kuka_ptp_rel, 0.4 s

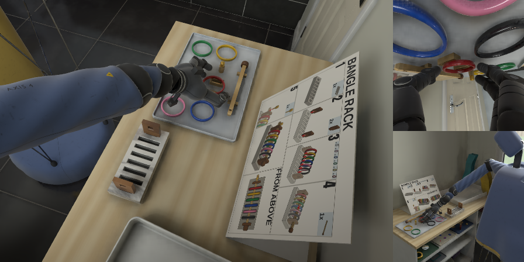R joints 86 36 -118 107 -9 -12 4, 792 70 35, 36 70 -62, -83 55 13, 80, tips 0 -52 177, 15 51 178, -15 51 178. Torso joints 706. Base. Camera 900 -469 678, -13 48 -86, 93 36 6

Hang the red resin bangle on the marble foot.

PTP_REL {A1 -0.09, A2 -0.09, A3 -0.03, A4 -0.10, A5 0.10, A6 -0.01, A7 -0.05}
GRIP(76.6)
SET_thumb({thumb_x 0.0, thumb_y -1.7, thumb_z -0.5})
SET_torso({t1 -2.1})
